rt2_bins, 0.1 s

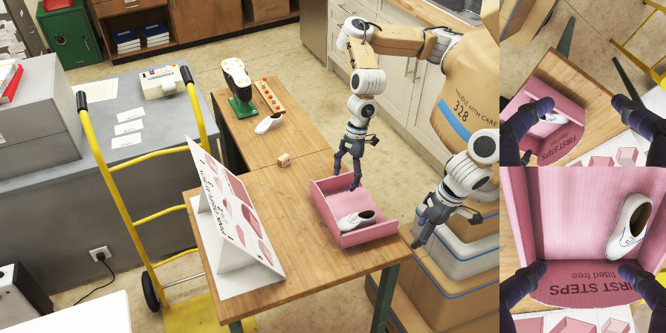R 450 -98 117, 27 16 -95, -2 99 16, 76, tips 0 -46 146, 0 46 146. L 405 198 176, 18 -18 -97, 73 69 1, 60, tips 0 39 146, 0 -38 147. Base. Camera 930 716 1026, -17 -73 -67, -94 31 -10

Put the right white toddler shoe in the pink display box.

0 128 110 129 127 123 131 100 128 128 128 128 128 128 128 128 128 128 128 128 133 128 128 128 128 128 128 128 128 128
